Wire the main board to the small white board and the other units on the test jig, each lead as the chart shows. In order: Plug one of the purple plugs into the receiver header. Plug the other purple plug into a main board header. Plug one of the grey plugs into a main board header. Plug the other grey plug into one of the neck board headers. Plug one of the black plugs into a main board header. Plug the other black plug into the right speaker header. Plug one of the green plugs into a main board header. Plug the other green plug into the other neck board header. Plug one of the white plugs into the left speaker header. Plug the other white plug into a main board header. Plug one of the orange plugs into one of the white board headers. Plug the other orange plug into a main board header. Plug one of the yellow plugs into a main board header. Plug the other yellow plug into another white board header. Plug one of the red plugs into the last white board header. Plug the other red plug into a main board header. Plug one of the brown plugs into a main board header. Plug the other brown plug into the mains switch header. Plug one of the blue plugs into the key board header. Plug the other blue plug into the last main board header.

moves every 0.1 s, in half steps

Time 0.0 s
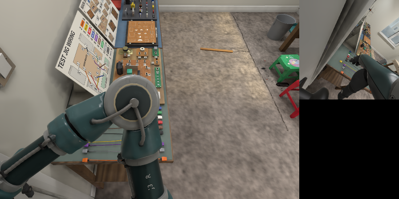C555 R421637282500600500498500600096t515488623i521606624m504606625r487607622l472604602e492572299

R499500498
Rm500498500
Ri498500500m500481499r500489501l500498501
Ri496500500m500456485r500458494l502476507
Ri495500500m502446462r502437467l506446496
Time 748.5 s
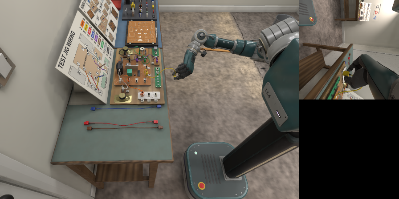C555 R536674409424563484521500402003t515534624i516559625m507545563r490543556l478541551e643646423

R476480466499512503500
R472484463499512503500
R469486462498512501500
R467488463498510501500
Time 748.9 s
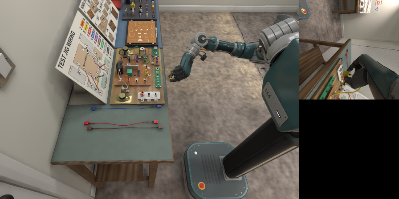C555 R530671402422562491511500401003t515534624i516559625m507545563r490543556l478541551e641649422

R468492468499510503500
R469496470498508501500
R464498470498506501500
R461502472498506501500e465520495
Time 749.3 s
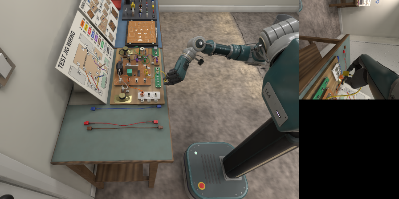C555 R522669395421562495505499400003t515534624i516559625m507545563r490543556l478541551e635651422

R460506475498504501500
R459506477497504502500
R460508479
R461512481497502499500
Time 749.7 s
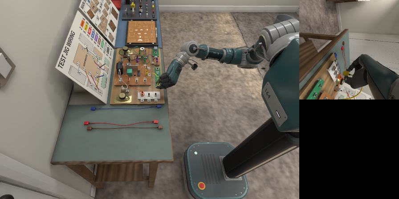C555 R513671390421561496502497400003t515534624i516559625m507545563r490543556l478541551e627656421

R463516484497502499500
R467520487498502501500
R473520490
R480518493
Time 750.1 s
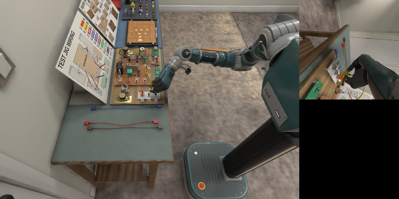C555 R505675388421561496501495400003t515534624i516559625m507545563r490543556l478541551e620658419

R486516496
R489512497
hold
hold
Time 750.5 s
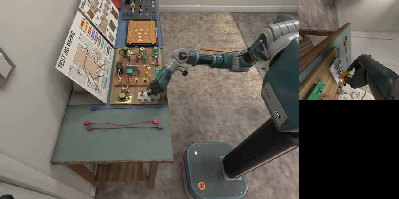C555 R502678388421561496501495400003t515534624i516559625m507545563r490543556l478541551e618659419

hold
hold
R502500499
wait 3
R502500499498500501500
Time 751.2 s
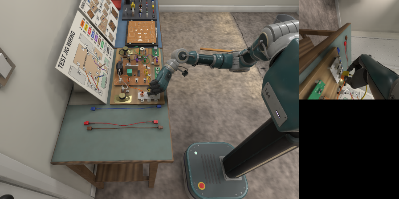C555 R503678388421561496501495400003t515534624i516559625m507545563r490543556l478541551e618659419

R502502499
R502504499498500501500
R503504498498498501500
R503504498498498504500
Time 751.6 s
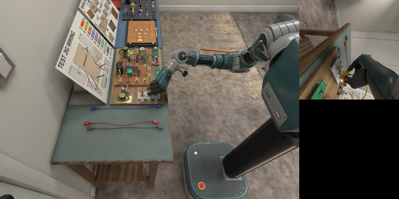C555 R503679388420560495502493400003t515534624i516559625m507545563r490543556l478541551e618660418

R502504499
R502504499498498501500
R502504499497498502500
hold
